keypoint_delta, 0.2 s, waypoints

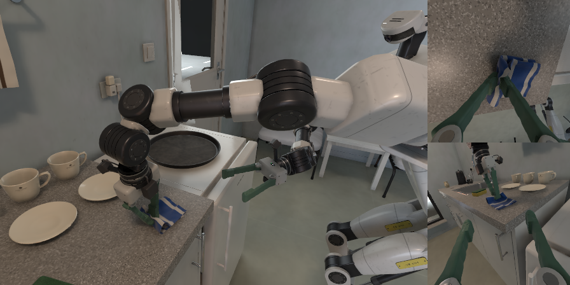R 85 452 621, -89 10 -44, -44 0 90, 110. L -147 474 495, 8 97 22, 52 -23 82, 3. Camera 1412, 2 45 89, 100 -4 0

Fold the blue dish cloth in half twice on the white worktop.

R500500501 L500496500516492528484507476
